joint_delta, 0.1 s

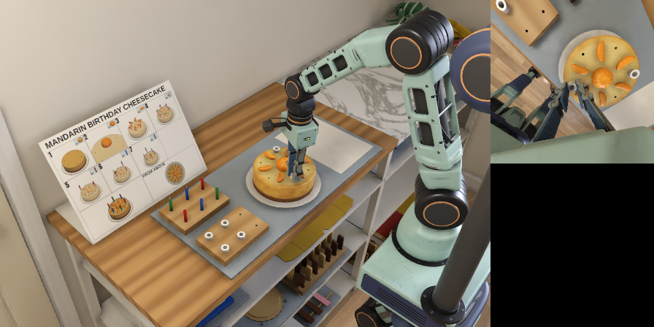R joints -27 15 -30 122 11 46 -74, 418 -2 113, 0 0 -100, 90 -43 0, 18. Torso joints 380. Base. Camera -165 855 1016, 51 -57 -65, -74 -67 1

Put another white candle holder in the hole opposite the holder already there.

R501504502500503496499490 B500500500
